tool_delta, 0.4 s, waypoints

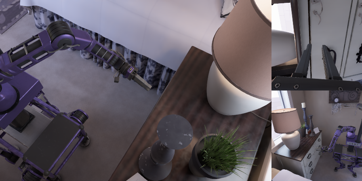R 121 1059 596, 79 24 -56, -16 97 19, 27. Camera 1221, 5 88 48, 100 -5 0

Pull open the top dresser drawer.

R416599537516459486500
